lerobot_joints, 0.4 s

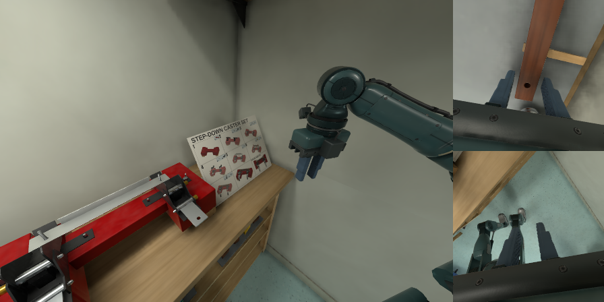R joints 91 69 -63 121 105 -113 55, 350 -299 270, 1 0 -100, 0 -100 0, 26. L joints 72 90 -90 68 97 -74 96, 325 670 49, 0 -1 -100, 87 50 0, 43. Torso joints 427. Base. Head -15 31. Camera 116 -24 519, 83 -23 -52, -27 -96 0
{"right_j1.pos": 90.9, "right_j2.pos": 69.2, "right_j3.pos": -62.8, "right_j4.pos": 121.0, "right_j5.pos": 105.3, "right_j6.pos": -113.1, "right_j7.pos": 54.8, "right_grip.pos": 23, "left_j1.pos": 72.3, "left_j2.pos": 90.5, "left_j3.pos": -89.7, "left_j4.pos": 68.2, "left_j5.pos": 97.2, "left_j6.pos": -74.1, "left_j7.pos": 96.4, "left_grip.pos": 39, "t1.pos": 427.4, "forward.pos": 0.0, "left.pos": 0.0, "turn_left.pos": 0.0, "pan.pos": -15.4, "tilt.pos": 31.0}

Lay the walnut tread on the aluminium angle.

{"right_j1.pos": 90.9, "right_j2.pos": 69.2, "right_j3.pos": -62.8, "right_j4.pos": 121.0, "right_j5.pos": 105.3, "right_j6.pos": -113.1, "right_j7.pos": 54.9, "right_grip.pos": 23, "left_j1.pos": 71.6, "left_j2.pos": 90.1, "left_j3.pos": -90.1, "left_j4.pos": 67.7, "left_j5.pos": 97.7, "left_j6.pos": -73.1, "left_j7.pos": 96.1, "left_grip.pos": 1, "t1.pos": 427.4, "forward.pos": -0.2, "left.pos": -0.1, "turn_left.pos": 0.0, "pan.pos": -15.4, "tilt.pos": 31.0}
